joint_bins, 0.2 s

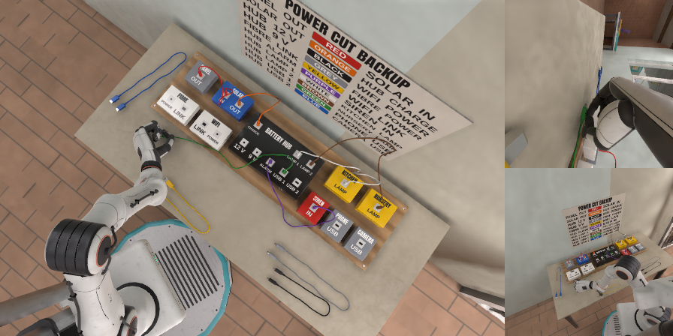R joints -50 34 131 -5 -56 -46, 423 495 14, 74 34 -58, -42 91 0, 0, tips 24 58 154, 26 76 157, 9 62 97, -14 59 86, -30 57 78. Torso joints 487. Base. Camera 529 49 1277, 7 13 -99, 86 -51 0

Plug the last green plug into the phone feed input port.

126 126 132 131 126 127 1 128 128 128 128 128 128 128 128 128 128 128 128 128 128 128 128 128 128 128
